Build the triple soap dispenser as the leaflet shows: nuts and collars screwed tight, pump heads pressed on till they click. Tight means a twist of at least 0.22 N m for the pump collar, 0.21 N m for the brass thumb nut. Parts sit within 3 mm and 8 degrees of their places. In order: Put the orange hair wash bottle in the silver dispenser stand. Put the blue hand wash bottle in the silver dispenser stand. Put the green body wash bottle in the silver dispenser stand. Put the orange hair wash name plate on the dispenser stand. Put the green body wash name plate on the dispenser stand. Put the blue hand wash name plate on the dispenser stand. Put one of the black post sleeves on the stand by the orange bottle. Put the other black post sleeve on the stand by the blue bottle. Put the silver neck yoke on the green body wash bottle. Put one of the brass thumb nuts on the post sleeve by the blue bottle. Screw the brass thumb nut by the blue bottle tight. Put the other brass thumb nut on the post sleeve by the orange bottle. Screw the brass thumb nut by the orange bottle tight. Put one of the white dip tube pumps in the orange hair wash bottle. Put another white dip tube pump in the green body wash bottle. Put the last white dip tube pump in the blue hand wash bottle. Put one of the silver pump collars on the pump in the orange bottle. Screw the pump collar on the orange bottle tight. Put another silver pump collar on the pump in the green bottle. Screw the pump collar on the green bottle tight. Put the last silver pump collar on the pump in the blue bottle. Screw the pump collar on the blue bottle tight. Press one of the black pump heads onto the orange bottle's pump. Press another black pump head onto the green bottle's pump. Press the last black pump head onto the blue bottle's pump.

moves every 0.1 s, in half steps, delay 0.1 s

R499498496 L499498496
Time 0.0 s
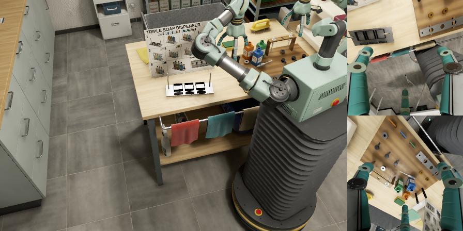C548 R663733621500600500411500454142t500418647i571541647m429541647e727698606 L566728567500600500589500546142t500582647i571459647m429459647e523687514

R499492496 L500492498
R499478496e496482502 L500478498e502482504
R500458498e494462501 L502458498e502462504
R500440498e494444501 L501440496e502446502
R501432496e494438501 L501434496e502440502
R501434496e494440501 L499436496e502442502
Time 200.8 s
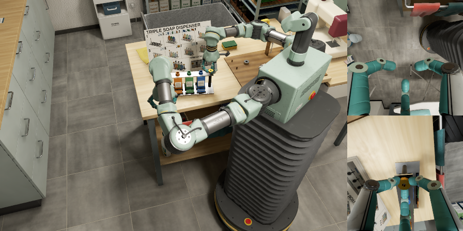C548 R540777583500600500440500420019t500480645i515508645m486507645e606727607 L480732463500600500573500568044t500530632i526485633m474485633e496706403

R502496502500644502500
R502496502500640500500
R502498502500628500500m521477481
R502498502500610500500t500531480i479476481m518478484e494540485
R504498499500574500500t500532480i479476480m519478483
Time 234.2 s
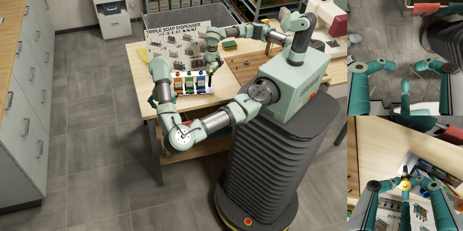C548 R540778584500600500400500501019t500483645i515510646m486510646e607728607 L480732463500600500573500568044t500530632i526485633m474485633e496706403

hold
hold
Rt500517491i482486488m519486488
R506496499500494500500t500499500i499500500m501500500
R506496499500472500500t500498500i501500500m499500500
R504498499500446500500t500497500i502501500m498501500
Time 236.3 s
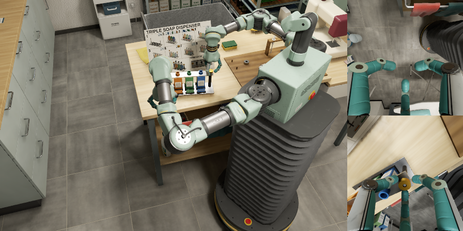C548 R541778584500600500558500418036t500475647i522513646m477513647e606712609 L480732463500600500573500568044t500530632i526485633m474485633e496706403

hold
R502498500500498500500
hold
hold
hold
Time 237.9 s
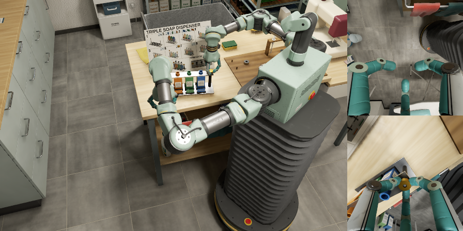C548 R541778584500600500547500412019t500482646i514510645m486511646e607713609 L480732463500600500573500568044t500530632i526485633m474485633e496706403

R504496501500564500500t500524486i474482480m526479479
R504496501500548500500t500527483i470480476m530477475
Rt500530481i467479472m532476471
Rt500532479i466478470m534475469
hold
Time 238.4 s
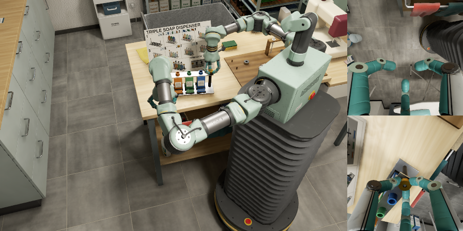C548 R541778584500600500512500401019t500482646i514510645m486511646e607715609 L480732463500600500573500568044t500530632i526485633m474485633e496706403

hold
hold
Rt500525486i473482480m528481479
R504496501500494500500t500509496i490493495m510492495
R504496501500474500500t500499500i501500500m499500500
R504496501500452500500t500498500i502501500m499501500
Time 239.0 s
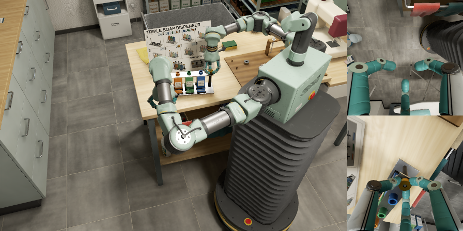C548 R541778584500600500511500401021t500482646i514510646m485511646e607715609 L480732463500600500573500568044t500530632i526485633m474485633e496706403

R504496501500434502500t500497500i503501500m498501500
R502496500500428502500t500496499i503501499m498502499
R502498500500444500500t500491500i509504500m492504499
Rm491504499
R504498498500486500500i507502501m493502501
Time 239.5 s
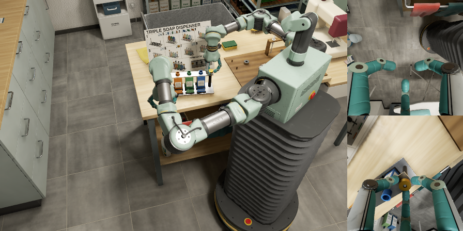C548 R541778584500600500548500412035t500474646i521514645m479514646e607713609 L480732464500600500573500568044t500530632i526485633m474485633e496706403

Rm497500501
hold
Rt500499500
Rt500504500i497498500m503498500
R502498500t500511500i490494500m510494500
Rt500511500m510494500
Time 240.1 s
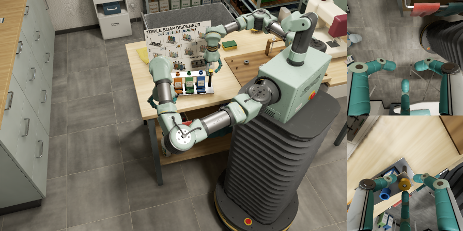C548 R541778584500600500551500414042t500471646i525514646m475515647e607712609 L480732463500600500573500568044t500530632i526485633m474485633e496706403

R500496498500502500500t500510500i490494500m510494500
Rt500507497i491495496m510494495
Rt500517491i480488487m521488486
R502498498500506502500t500526483i469482474m531482474
R502496498500524502500t500529481i467482471m533481472
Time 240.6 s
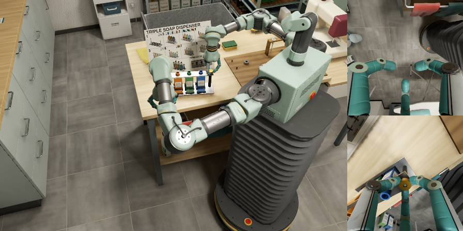C548 R540778584500600500550500414022t500481646i516509646m484509646e606712609 L480732464500600500573500568044t500530632i526485633m474485633e496706403

R502494500500544502500t500529481i465482471m533479471
R502494498500560500500i465484471
R502494498500570500500
R502494498500576500500t500527482i464486471m531476471
R502492498500578500500
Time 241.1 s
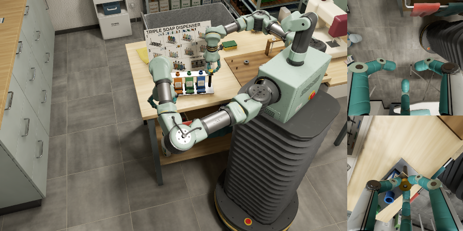C548 R540778584500600500525500403019t500483645i517505645m486511645e607714609 L480732463500600500573500568044t500530632i526485633m474485633e496706403

R502492498500578500500
R502492498500574500500i463487471e498526496
R502492498500554502500e496518497
R502492500500532502500e498510498
Ri463487471m531475471e498506498
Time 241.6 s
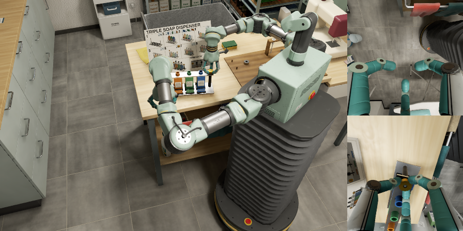C548 R541778584500600500476500403019t500483645i516506645m486511645e607718609 L480732464500600500573500568044t500530632i526485633m474485633e497706403

hold
hold
hold
Rt500521488i472487480m526482480
R502494500500496500500t500508497i489496495m509492495
R502494500500476500500t500499500i501500500m499500500
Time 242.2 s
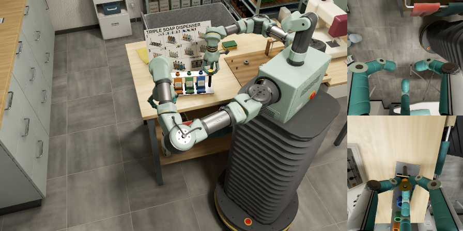C548 R541778584500600500470500404019t500483645i516506645m485510645e607719609 L480732463500600500573500568044t500530632i526485633m474485633e496706403

R502494500500452500500t500498500i501501500m498501500
R502496500500434500500t500497500i502501500m498501500
R502496500500428500500t500497499i503502499m498502499
R504498499500446500500t500492500i508506500m493504500
Rt500491501i507506501m493503501
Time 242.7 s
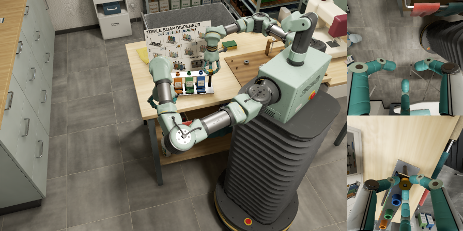C548 R540778584500600500499500400027t500478646i519508645m482512646e607717609 L480732463500600500573500568044t500530632i526485633m474485633e496706403

R504498499500486500500t500494501m494502501
Ri502503501m496501501
hold
hold
Rt500503500i497498500m503498500
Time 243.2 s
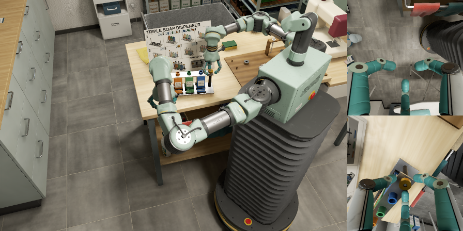C548 R540778584500600500514500401043t500470646i526515646m474515647e607716609 L480732463500600500573500568044t500530632i526485633m474485633e496706403

R504498499500502500500t500511500i490494500m510494500
Ri490494500m510494500
R502498500t500511500i490495500m510494500
R502500500500502502500t500507497i490494495m510494495
R502500500500506502500t500516492i479488487m521488487
R502500500500522502500t500522487i471484479m528483479
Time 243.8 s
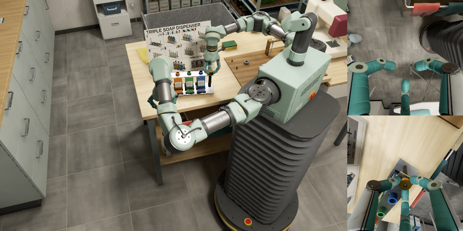C548 R540778584500600500513500401023t500481647i517510647m483510647e607716609 L480732463500600500573500568044t500530632i526485633m474485633e496706403

R504498499500540500500i473485481m527484481
R504498499500558500500m526485481
R504496499500566500500t500520489i473485481m526486482
R504496499500570500500
R504496499500572500500
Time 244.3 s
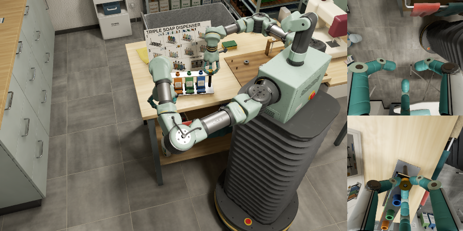C548 R540778584500600500486500401020t500482645i516509646m485508645e607718609 L480732463500600500573500568044t500530632i526485633m474485633e496706403

R504496499500572500500
R504496498500568500500
R504496498500550500500
Rt500522487i471484478m528486480
Rt500523486i470483477m530485478
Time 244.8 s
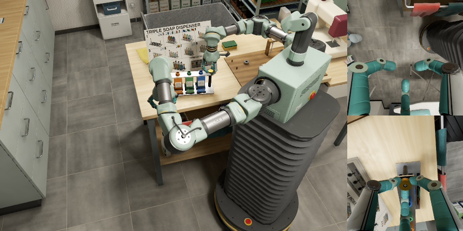C548 R540778584500600500444500417020t500482645i516509646m484508646e607721608 L480732463500600500573500568044t500530632i526485633m474485633e496706403

Rt500526484i467481473m533483474
Rt500529481i464479468m536481470
Ri464479469
R504496498500504502500
R504494498500522502500t500528482
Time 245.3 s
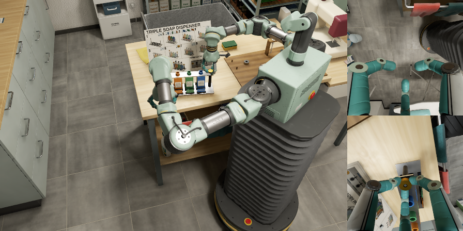C548 R540778584500600500439500421019t500482645i516509646m485508645e607721608 L480732464500600500573500568044t500530632i526485633m474485633e496706403

R504494498500542500500
R504494498500560500500
R504494498500568500500
R504494498500570500500
R504494498500572500500
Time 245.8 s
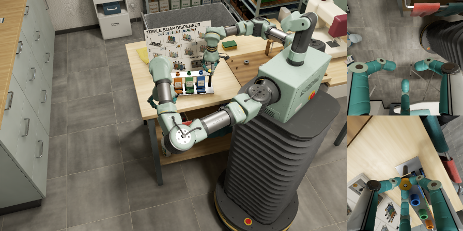C548 R540778584500600500417500444019t500482645i516509646m485508645e607723608 L480732464500600500573500568044t500530632i526485633m474485633e497706403

R504494498500572500500
R503494496500568502500m535483471
R503494496500550502500
hold
hold
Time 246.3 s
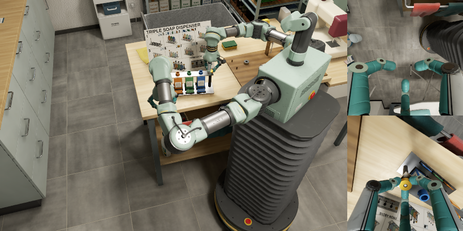C548 R540778584500600500401500483019t500483645i516509646m485508645e607727607 L480732464500600500573500568044t500530632i526485633m474485633e497706403

R501494496500504500500
hold
hold
Rt500522487i470483478m528486480
R502494498500494500500t500508497i489494495m511495495
R501494496500470500500t500499500i501500500m499500500
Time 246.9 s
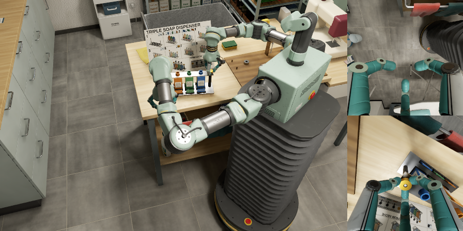C548 R540778584500600500401500487020t500482645i516509646m485508645e607727607 L480732464500600500573500568044t500530632i526485633m474485633e497706403

R501494496500442500500t500498500i502501500m499501500
R502496498500408500500t500497500i503501500m498502500
R502498500500382500500t500497499i503501499m499502499
R502498500500366500500i503501500
R502498500500360500500
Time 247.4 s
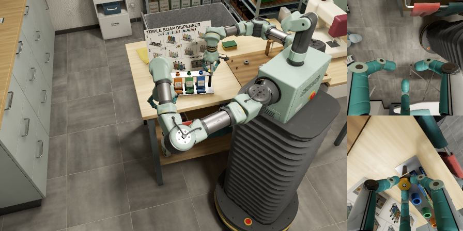C548 R540778584500600500419500441028t500477645i520510646m482510646e606724608 L480732463500600500573500568044t500530632i526485633m474485633e496706403

R502498500500358500500
R504498499500358500500
R504496501500358500500t500499501i501502501m498502501
R504496501500356500500t500498501m497502501
R504496501500356500500
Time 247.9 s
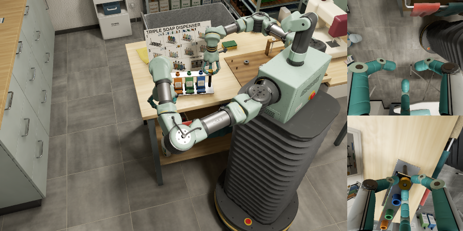C548 R540778584500600500502500400031t500476645i521511646m480511646e606716608 L480732463500600500573500568044t500530632i526485633m474485633e496706403

R502496502500356500500t500499501i501501500e496476499
R504498499500356500500t500499501
R502496500500356500500
R504498499500356500500
R502498500500360500500
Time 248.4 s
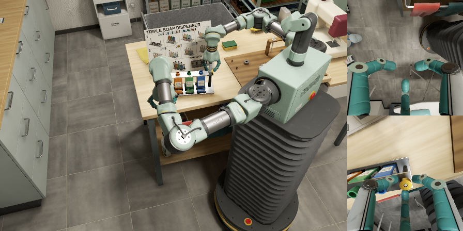C548 R540778584500600500584500445035t500474647i522513647m478512646e606710608 L480732463500600500573500568044t500530632i526485633m474485633e496706403

R504498499500372500500
R504496499500392500500
R504496499500426500500
hold
hold
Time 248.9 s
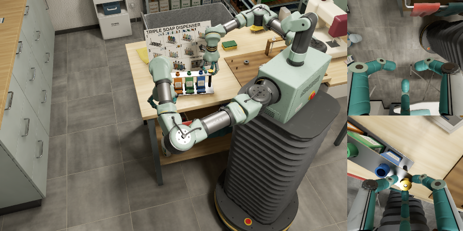C548 R540778584500600500599500517035t500474647i522513647m478512646e605705608 L480732463500600500573500568044t500530632i526485633m474485633e496706403

hold
hold
hold
R504498499t500505500i496498500m503498500
R506498499t500509500i493496500m507496500
Rt500509497i489494496m510494496
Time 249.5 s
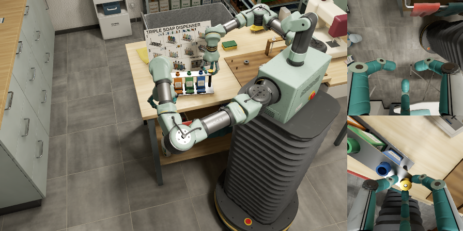C548 R540778584500600500598500521032t500477647i521512647m479512646e605705608 L480732463500600500573500568044t500530632i526485633m474485633e496706403

R508498499498502500500t500503500i498499500m502499500
Rt500507497i492496496m507496496
R506496499498506500500t500519491i477487487m522488487
R506496499500522500500t500530481i465480472m534481473
R506496499500540500500t500532479i463479469m536480471
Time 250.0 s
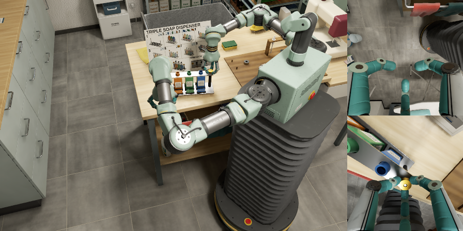C548 R541778584500600499598500519021t500482646i516509646m484508645e606705608 L480732463500600500573500568044t500530632i526485633m474485633e496706403

R504496499500558500500
R504496499500566500500i463480469m534482472
R506496501500572500500
R506496501500572500500
R506494501500574500500
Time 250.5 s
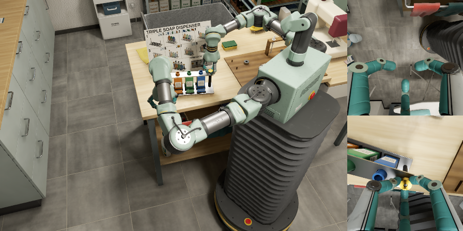C548 R540778584500600500598500481019t500483646i517509646m485507645e606707608 L480732463500600500573500568044t500530632i526485633m474485633e496706403

R506494501500570500500
R506496503500552500500
R506496501500532500500
hold
hold
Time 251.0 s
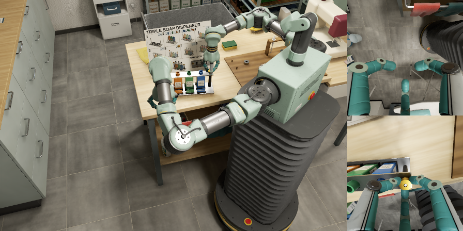C548 R540778584500600500585500447019t500483646i517508646m486508645e606709609 L480732463500600500573500568044t500530632i526485633m474485633e496706403

hold
hold
R506496503500522500500
R506496503500544500500
R506496501500562500500
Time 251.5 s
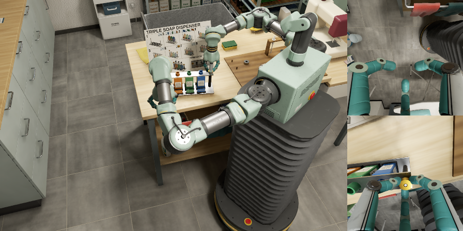C548 R540778584500600500582500442019t500483646i517508646m486508645e606710609 L480732463500600500573500568044t500530632i526485633m474485633e496706403

R506494501500570500500
R508494501500574500500i461481468m533482473
R508494501500576500500
R508494501500576500500
R510494501500572500500i460483468m531480474
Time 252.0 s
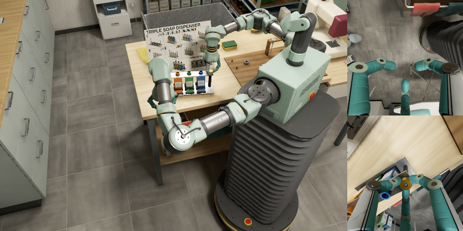C548 R540778584499600500548500412019t500483645i519506646m487510644e607712609 L479732463500600500573500568044t500530632i526485633m474485633e496706403

R510494501500554500500
Rt501530480m529478474
hold
Rt501531480i458486468m528476474
hold
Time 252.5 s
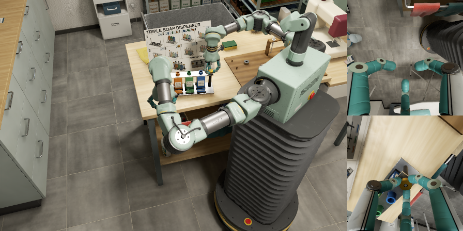C548 R540778584500600500522500402019t500483645i517504645m486512645e607714609 L480732464500600500573500568044t500530632i526485633m474485633e496706403

Rt501530481i462488470m532474471
R504494498500504500500
R502494498500522500500
R502494498500542500500
R502494498498560500500t501530480i462489470m533472469
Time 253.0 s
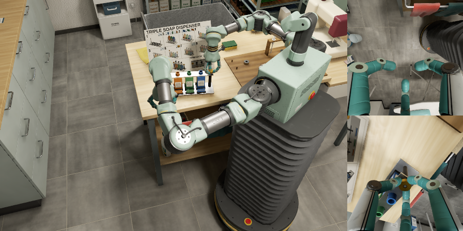C548 R541778584499600500512500401019t500484645i516504645m485513645e607715609 L480732464500600500573500568044t500530632i526485633m474485633e496706403

R502494498498568500500t501529481i461490470m532471469
R501494496500572500500t501529481i461492470m530469469e493522495
R501494496500574500500
R501494496500574498500t501529481i459496470m527465469
R501494496500570500500t501529481i458498470m525463469
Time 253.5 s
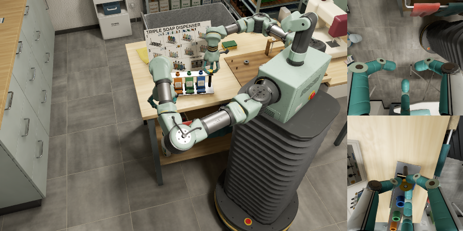C548 R541778585499600500471500404019t500484645i517500644m490517645e607718609 L480732464500600500573500568044t500530632i526485633m474485633e497706403

R502494498500554500500t501529481m523461470
Rt502528481i457500470m523460469
Rt502529481i457501471m522459469
Rt502529481i459503472m522458469
Rt502529481i463507475m524457467
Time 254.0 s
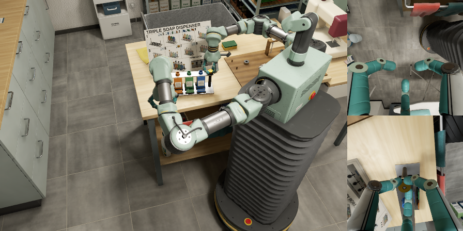C548 R542778584500600500447500415016t500485645i511497642m487517645e607720609 L480732463500600500573500568044t500530632i526485633m474485633e496706403

Rt502528481i465509478m525457467
Rt501522487i471502482m527465472
Rt500508496i491499495m509486494
R494494503500496500500t500499500i501500500m499500500
R494494503500476500500t500498500i501502500m498501500
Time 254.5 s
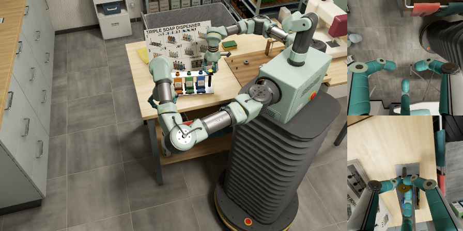C548 R541778584500600500446500416018t500483645i512496642m487517645e608721609 L480732463500600500573500568044t500530632i526485633m474485633e496706403

R496494502500452502500t500498500i501503500m497501500
R498496502500434502500t500498499i501504499m496502500
R500496500500428502500t500491500i510513502m490501501
R502496498500444500500t500489500i512516502m492499501
Rt500491501i513517503m493497501
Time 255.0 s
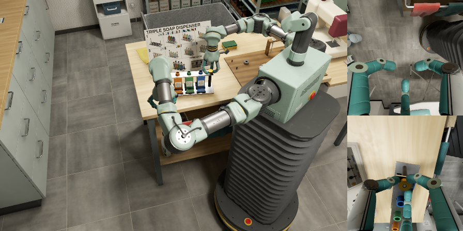C548 R540778584500600500476500403032t500476645i520504644m480519646e607718609 L480732464500600500573500568044t500530632i526485633m474485633e496706403

Rt500497501i505509502
Ri500503501m498498500
hold
hold
Rt500504500i497498500m503498500
R502498500t500512500i490494500m510494500
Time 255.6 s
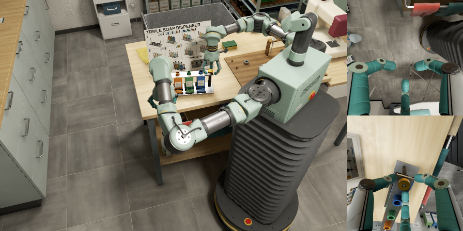C548 R541778584500600500486500401044t500470646i527515646m475515646e607717609 L480732463500600500573500568044t500530632i526485633m474485633e496706403

R502498502502500502500
R502498502502502502500t500511500i490494500m510494500
Rt500499500i496498500m504497500
R502498500500506500500t500499499i496498500m500500499
R502498500500522500500t500514494i485492492m516490491
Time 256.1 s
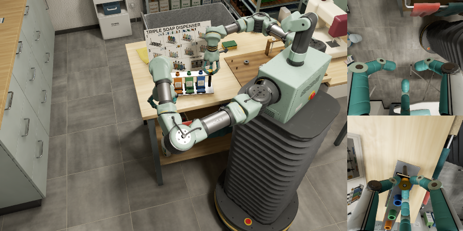C548 R540778584499600500485500401024t500480647i517510647m483511648e607717609 L480732463500600500573500568044t500530632i526485633m474485633e496706403

R502500500500544500500t500527486i472484479m530482478
R502498500500562500500t500530483i467481473m534479473
R504498499500572500500t500524487i472484480m527481480
R504496499500576500500t500525486i470485479m526478479
R506496499498572500500t500528483i465485474m527475476
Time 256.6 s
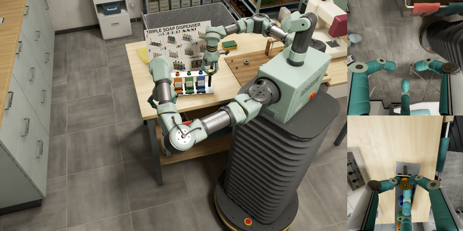C548 R540778584500600501459500409020t500482646i517506646m489513645e607719608 L480732463500600500573500568044t500530632i526485633m474485633e496706403

R506496499498554500500t500531480i461485469m528472472
Rt500533478i459486467m527469470
Ri463489471m525466470
Ri469493476m523464471
Rt500526483i478491481m518480480
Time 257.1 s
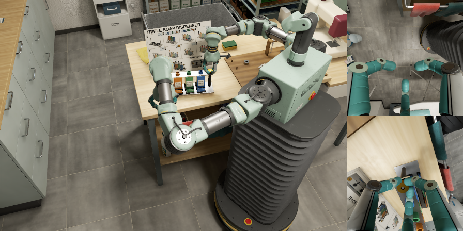C548 R542778583501600499431500428000t500488643i503498638m502508639e607722608 L480732463500600500573500568044t500530632i526485633m474485633e496706403

Rt500520488i481493485m515484485
Rt500492504i509509508m486500508
Rt500502499i497502501m498492501
Rt500511493i488497493m507487492
R497498506t500510495i490499495m508488493
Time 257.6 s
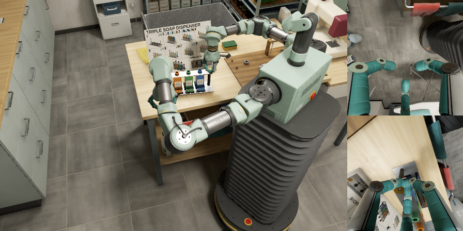C548 R541778584501600499430500428002t500487644i505498641m498508642e607721608 L480732463500600500573500568044t500530632i526485633m474485633e496706403

Rt500505497i496503499m502492497
Rt500502499i500505501m498495500
Rt500500499i502506503m495496501
Rt500499500i503506503m495496501
Rt500501499i501505502m496495500
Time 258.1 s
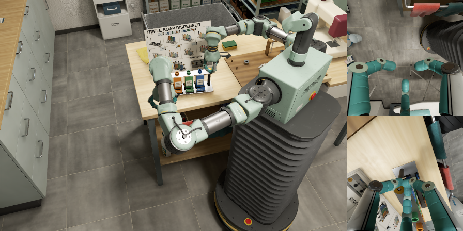C548 R541778583501600499430500428002t500486645i505498641m498508643e607721608 L480732463500600500573500568044t500530632i526485633m474485633e496706403

R499492506t500505498i496502499m500493498
R502484502t500509497i490499495m504491496
R502472502t500511495i487497492m508490493
R500462500t500509495i490498494m507491494
R500464500t500508497i492500497m506492496
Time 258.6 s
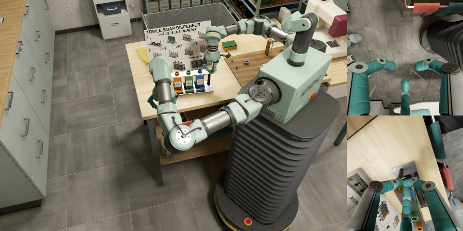C548 R541776584500600499431500428001t500487645i506499642m497506642e607721609 L480732464500600500573500568044t500530632i526485633m474485633e496706403

Rt500496503i508508505m490503504
R504488498
R504494499i506507504
Ri503504502
Rm499500501
